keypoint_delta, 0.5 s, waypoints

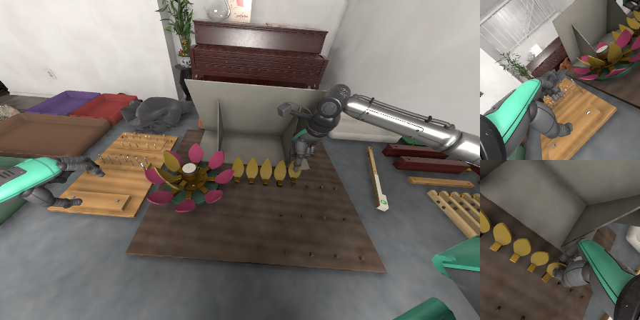R 199 363 345, -2 89 -45, 4 45 89, 0, tips 16 40 124, 18 54 125, 7 51 125, -10 42 57, -22 41 52. L -348 335 227, 15 91 39, -33 42 -84, 58, tips 15 -10 124, 24 -84 125, 6 -83 126, -10 -41 66, -21 -39 60. Base. Camera 431, 4 70 71, 100 -6 0

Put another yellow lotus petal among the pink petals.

R500497497499500501499500501t502533482i501483492m498486491r500501499l500501499 L500500500499502496502498504t500500500i500499500m500500500r500500500l500499499 B500500500
